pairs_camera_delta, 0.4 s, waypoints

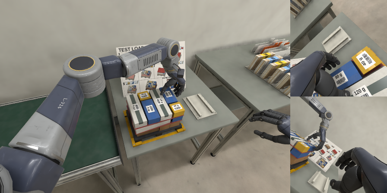R 405 108 498, -37 4 93, -36 -93 -10, 36, tips 15 21 125, 21 73 126, 4 72 126, -13 74 122, -27 75 110. L 122 -16 667, -32 71 62, -90 -4 -43, 73, tips 15 -3 125, 21 -91 126, 4 -92 126, -13 -91 122, -27 -91 108. Base. Camera 641, 0 -69 -73

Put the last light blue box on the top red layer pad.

R: position x=+1 y=+0 z=+0 rotation rx=+0.1 ry=-0.1 rz=-0.5 grip=+60 thumb thumb_x=+0 thumb_y=-31 thumb_z=-1 index index_x=+0 index_y=+33 index_z=-2 middle middle_x=+0 middle_y=+35 middle_z=+0 ring ring_x=+1 ring_y=+33 ring_z=+0 little little_x=-1 little_y=+30 little_z=-7 | L: position x=-19 y=-31 z=-50 rotation rx=+1.5 ry=+2.3 rz=-5.4 grip=+23 thumb thumb_x=+0 thumb_y=+16 thumb_z=-1 index index_x=+0 index_y=-14 index_z=-2 middle middle_x=+0 middle_y=-15 middle_z=+0 ring ring_x=+0 ring_y=-16 ring_z=+0 little little_x=-1 little_y=-14 little_z=-6 | base forward=+0 left=+0 turn_left=+0.0
